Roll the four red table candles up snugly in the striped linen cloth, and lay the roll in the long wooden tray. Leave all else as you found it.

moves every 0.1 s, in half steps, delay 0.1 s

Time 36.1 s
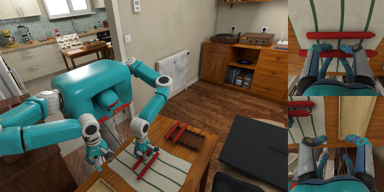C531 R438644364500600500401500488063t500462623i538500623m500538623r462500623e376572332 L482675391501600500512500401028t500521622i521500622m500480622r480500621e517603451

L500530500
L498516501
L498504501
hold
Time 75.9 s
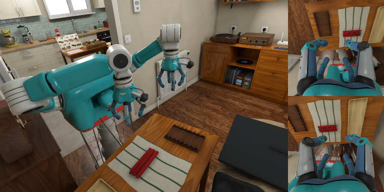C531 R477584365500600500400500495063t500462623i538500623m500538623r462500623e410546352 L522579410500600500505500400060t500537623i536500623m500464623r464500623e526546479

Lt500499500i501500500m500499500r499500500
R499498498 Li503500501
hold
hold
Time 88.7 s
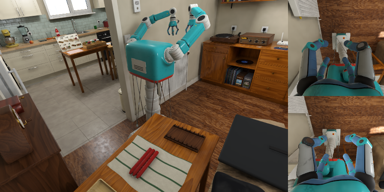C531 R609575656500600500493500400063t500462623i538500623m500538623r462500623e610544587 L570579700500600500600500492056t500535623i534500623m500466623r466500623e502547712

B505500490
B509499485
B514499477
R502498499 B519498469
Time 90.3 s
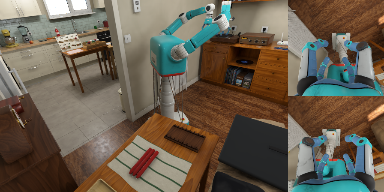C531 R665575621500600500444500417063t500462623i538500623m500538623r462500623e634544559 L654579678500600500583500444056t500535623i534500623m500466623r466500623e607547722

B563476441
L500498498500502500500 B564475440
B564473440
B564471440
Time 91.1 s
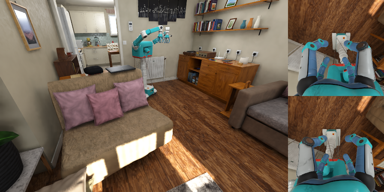C527 R568527809500600500401500489063t500462623i538500623m500538623r462500623e500497793 L604532855500600500510500401056t500535623i534500623m500466623r466500623e607499918

B558461448
B555459450
B552457454
B549455458
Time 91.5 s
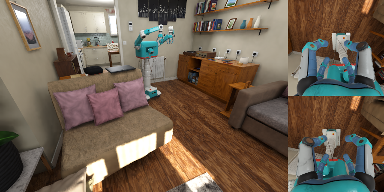C527 R564527772500600500401500516063t500462623i538500623m500538623r462500623e495497776 L611532807500600500484500401056t500535623i534500623m500466623r466500623e628499874

B546454462
B542452466
B538450471
B533449476
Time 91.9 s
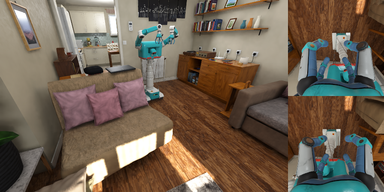C527 R555527747500600500406500534063t500462623i538500623m500538623r462500623e489497764 L608532772500600500466500406056t500535623i534500623m500466623r466500623e638499834

B529447482
B525446487
B520445493
R500496504500498500500 B515444499
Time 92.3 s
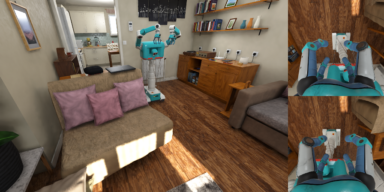C527 R547527730500600500411500546063t500462623i538500623m500538623r462500623e483497756 L603532749500600501454500411056t500535623i534500623m500466623r466500623e640499807

L498496508 B511443505
L499496506500498500500 B507442512
B504441518
L502496505
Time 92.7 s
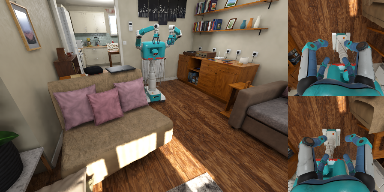C527 R544527725500600500413500549063t500462623i538500623m500538623r462500623e481497753 L600532741500600501450501413056t500535623i534500623m500466623r466500623e641499797

hold
L496498500
hold
hold
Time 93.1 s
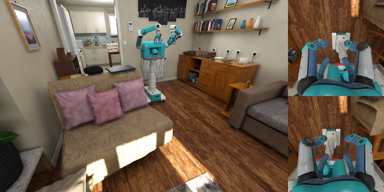C527 R547527726500600500411500546063t500462623i538500623m500538623r462500623e484497752 L603531744500600500453500411056t500535623i534500623m500466623r466500623e641499801

hold
L505496507
hold
hold
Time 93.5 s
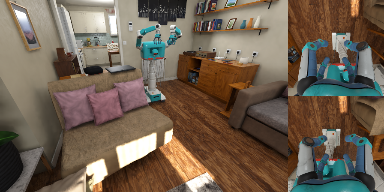C527 R549528725500600500411500545063t500462623i538500623m500538623r462500623e485497751 L605532744500600501455501411056t500535623i534500623m500466623r466500623e642499802

L498498499 B501500501
B506499511
B518500516
B531500520
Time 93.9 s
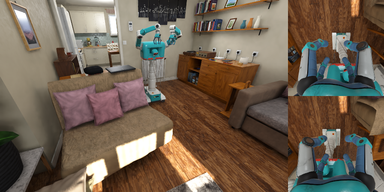C527 R548527726500600500411500546063t500462623i538500623m500538623r462500623e484497751 L604531744500600500454500411056t500535623i534500623m500466623r466500623e642499801

R504506488 B542502534
B551502538
L503496504 B557504537
B561505534
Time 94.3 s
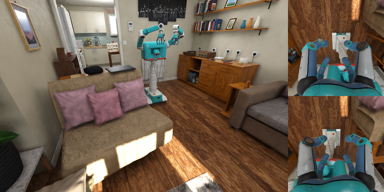C527 R560528709500600500409500541063t500462623i538500623m500538623r462500623e495497732 L615532730500600501459501409056t500535623i534500623m500466623r466500623e650500790

B563507528
B561507523
B556508514
R494492505 L494494505 B549508505
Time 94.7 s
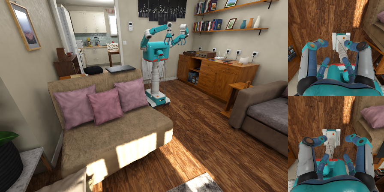C527 R585528687500600500404500529063t500462623i538500623m500538623r462500623e517497702 L636532715500600501470501405056t500535623i534500623m500466623r466500623e664500778

B539509495
B527509489
R498496506 L498494506 B514510483
B506510481
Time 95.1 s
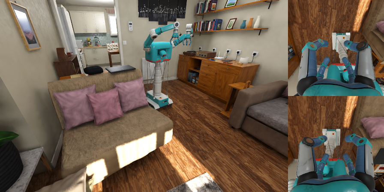C527 R599528674500600500403500524063t500462623i538500623m500538623r462500623e531497684 L648532705499600501476501403056t500535623i534500623m500466623r466500623e673499770

B506509491
B511508496
B516508496
B520508492
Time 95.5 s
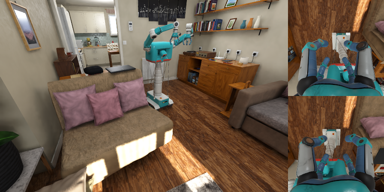C527 R598527671500600500403500526063t500462623i538500623m500538623r462500623e531497682 L649531701500600500474500403056t500535623i534500623m500466623r466500623e674499764

B525508487
B530508483
B535508480
B540507479
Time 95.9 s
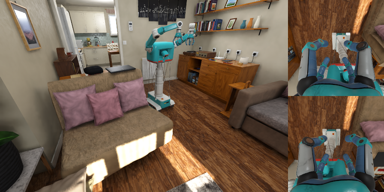C527 R607527663500600500403500523063t500462623i538500623m500538623r462500623e539497672 L656531694500600500476500403056t500535623i534500623m500466623r466500623e680499758

B544506478
R499498501 B548506478
B552505478
L499498499 B555504478
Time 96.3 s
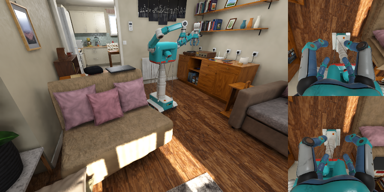C527 R617527647500600500403500523063t500462623i538500623m500538623r462500623e549497656 L666532678500600500477500403056t500535623i534500623m500466623r466500623e690499742

B559503479
B562502480
B564501481
B567500483
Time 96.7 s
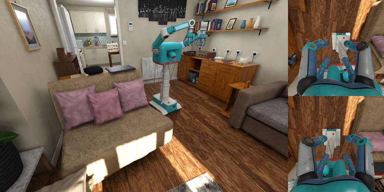C527 R629527625500600500403500524063t500462623i538500623m500538623r462500623e561497635 L679532655500600501476500403056t500535623i534500623m500466623r466500623e703499720

B569499485
R500498500 L502498501 B570498488
B572498491
B573497493
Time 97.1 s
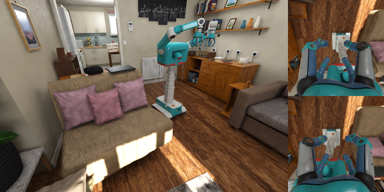C527 R643527599500600500403500525063t500462623i538500623m500538623r462500623e575497610 L693532628500600501475500403056t500535623i534500623m500466623r466500623e718499693

B573497495
B574497498
B574497501
B574497503
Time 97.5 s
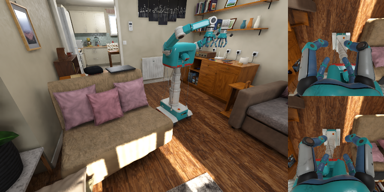C527 R656527574500600500403500526063t500462623i538500623m500538623r462500623e590497582 L707532603500600501473500404056t500535623i534500623m500466623r466500623e734499664

B573497504
B572498506
B571498507
B569498507
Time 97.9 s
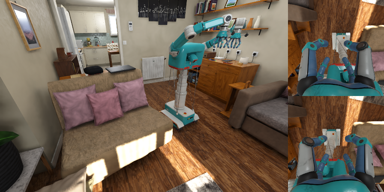C527 R673527542500600500404500527063t500462623i538500623m500538623r462500623e605497554 L724532571500600501473500404056t500535623i534500623m500466623r466500623e750499635

B567499507
B565499508
B563499508
B560500508
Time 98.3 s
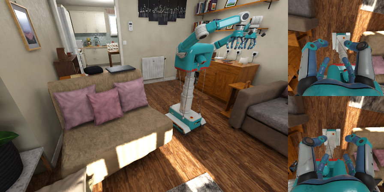C527 R686527519500600500404500527063t500462623i538500623m500538623r462500623e620497529 L737532548500600501473501404056t500535623i534500623m500466623r466500623e765499609

B556500509
B553501508
B549501508
B545501506
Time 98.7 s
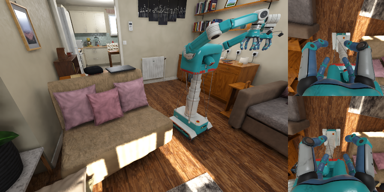C527 R701527494500600500404500526063t500462623i538500623m500538623r462500623e633497506 L752532523500600501473501404056t500535623i534500623m500466623r466500623e777499587

B541501505
B537502505
B533502505
B528502501
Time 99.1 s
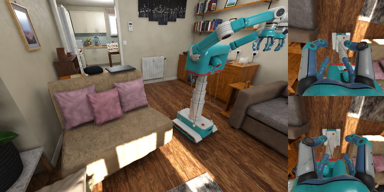C527 R711528478500600500403500526063t500462623i538500623m500538623r462500623e643497490 L761532508500600501474501403056t500535623i534500623m500466623r466500623e786499573

B523502499
B518502498
B513502498
B508502497
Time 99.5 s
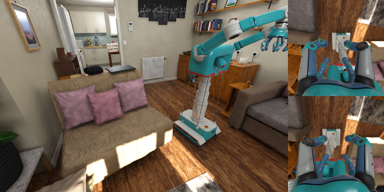C527 R717527469500600500403500525063t500462623i538500623m500538623r462500623e649497481 L767532500500600501475501403056t500535623i534500623m500466623r466500623e792499564

hold
hold
hold
hold
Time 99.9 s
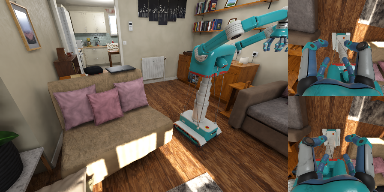C527 R718527468500600500403500525063t500462623i538500623m500538623r462500623e650497479 L768532497500600501475501403056t500535623i534500623m500466623r466500623e793499562

hold
B500500500 E498500
E483500
E455500
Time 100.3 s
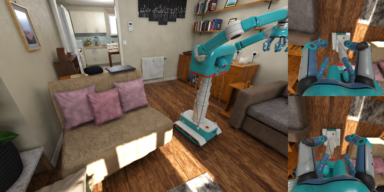C527 R718527468500600500403500525063t500462623i538500623m500538623r462500623e650497479 L768532497500600501474501403056t500535623i534500623m500466623r466500623e793499562

E421500
E391500
E371500
E366500
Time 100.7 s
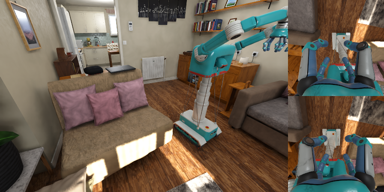C527 R718527468500600500403500525063t500462623i538500623m500538623r462500623e650497479 L768532497500600501474501403056t500535623i534500623m500466623r466500623e793499562

E375500
E397500
E431500
hold
